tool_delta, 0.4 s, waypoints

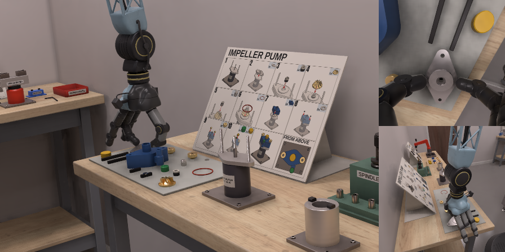R -160 464 1683, 0 100 0, -76 0 65, 48, tips 0 -37 161, 30 112 167, 0 33 162, -30 113 166. Base. Camera 1334, -2 24 97, 100 8 0

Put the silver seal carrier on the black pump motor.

R500500498500500500485t500505498i500493504m500494497r500493504
